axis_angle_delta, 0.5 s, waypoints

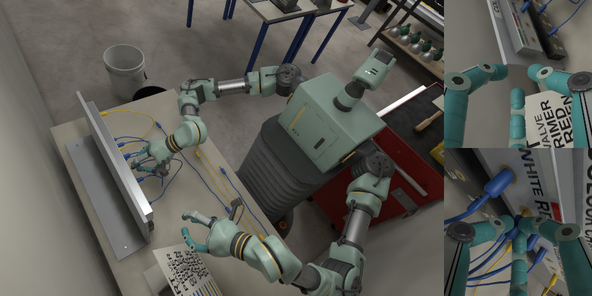R 652 -236 196, 71 -24 -66, 28 -77 57, 10, tips 0 -14 145, 9 5 145, -12 9 147. L 629 55 331, 34 -76 -55, -88 -6 -47, 26, tips 0 21 146, 19 -10 146, -18 -11 147. Base. Camera 786 192 1018, -44 -35 -83, -81 55 20

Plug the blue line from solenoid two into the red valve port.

right position: 0.3 0.1 0.0; gripper: 0.0; thumb: 0.0 0.2 -0.1; index: 0.0 0.0 0.0; middle: 0.3 -0.3 -0.2
left position: 0.0 0.0 0.0; gripper: 2.7; thumb: 0.0 0.0 0.0; index: 0.0 0.0 0.0; middle: -0.1 0.0 0.0
base: 0.0 0.0 0.0
